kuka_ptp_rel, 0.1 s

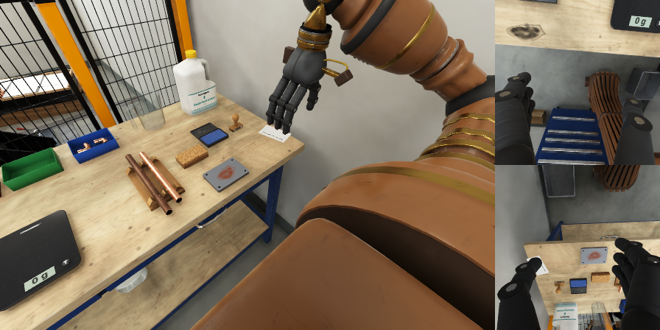R joints 30 91 121 -73 112 122, 374 -441 302, 5 3 -100, -4 100 3, 108, tips 0 -64 145, 23 62 147, 0 62 147, -23 62 147. L joints -11 140 121 -49 56 -67, 436 370 216, 0 0 -100, 0 -100 0, 126, tips 0 76 145, 23 -74 147, 0 -74 147, -23 -74 147. Torso joints 747. Camera 112 -54 574, 53 -47 -70, -66 -75 0

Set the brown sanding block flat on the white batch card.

R: PTP_REL {A1 -0.33, A2 -0.89, A3 -1.02, A4 -1.51, A5 -1.13, A6 -2.35}
R: GRIP(98.2)
R: SET_thumb({thumb_x 0.0, thumb_y 10.4, thumb_z 0.8})
R: SET_index({index_x 0.0, index_y -9.5, index_z 0.7})
R: SET_middle({middle_x 0.0, middle_y -9.5, middle_z 0.7})
R: SET_ring({ring_x 0.0, ring_y -9.5, ring_z 0.7})
L: PTP_REL {A1 -0.23, A2 -0.13, A3 0.07, A4 -0.27, A5 -0.21, A6 0.17}
SET_torso({t1 1.9})
